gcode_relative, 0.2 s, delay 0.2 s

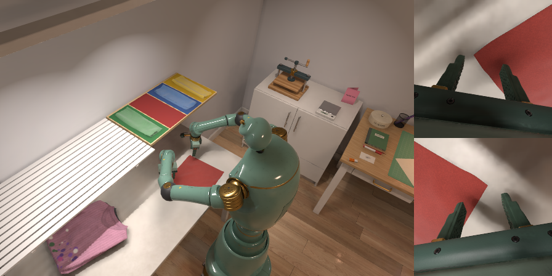R 562 -145 832, 4 7 -100, 73 -68 -2, 58. L 551 123 822, 3 -5 -100, -68 -73 2, 58. Base. Camera -207 962 2302, 37 -61 -70, -81 -58 8

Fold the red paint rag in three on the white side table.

T1 G91 G1 X0.9 Y3.6 Z-11.6 A-0.2 B0.1 C0.4 S53.0
T2 G91 G1 X1.4 Y-0.2 Z-9.1 A0.0 B0.5 C0.4 S53.1
